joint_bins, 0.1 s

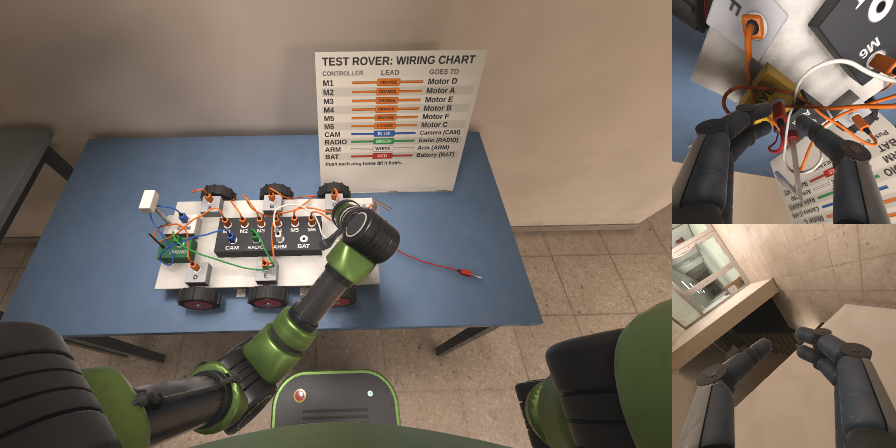R joints 89 15 118 -12 -34 -145, 108 -862 1209, 20 -87 -44, 39 49 -78, 26, tips 0 -22 146, 12 21 147, -12 21 147. L joints -46 6 111 135 91 74, 472 -59 952, 26 -13 -96, 81 57 15, 25, tips 0 21 146, 12 -21 147, -12 -21 146. Torso joints 658. Base. Head -1 60. Camera 98 -5 1647, 50 -1 -87, -3 -100 0

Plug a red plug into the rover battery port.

128 128 128 128 128 128 53 128 128 128 128 128 128 128 128 128 129 127 131 128 129 126 60 128 128 128 128 128 128 128 128 128 128 128 128 128 128 128
